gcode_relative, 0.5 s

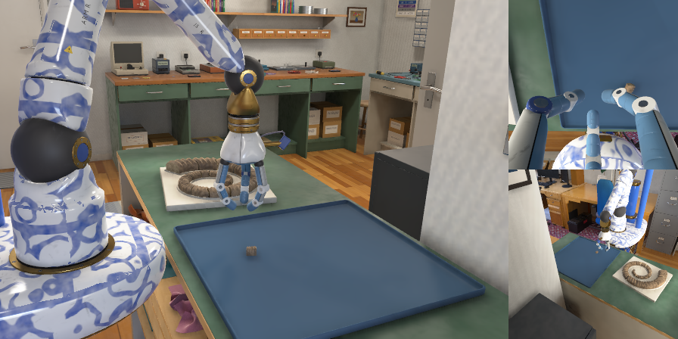R 409 75 85, 0 1 -100, -50 -86 -1, 27, tips 0 -22 147, 18 11 147, -18 11 147. Base. Camera 78 -716 441, 39 86 -32, 91 -41 2

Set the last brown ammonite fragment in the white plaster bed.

G91 G1 X-13.6 Y-66.4 Z-31.4 A-0.1 B0.1 C-8.3 S26.6
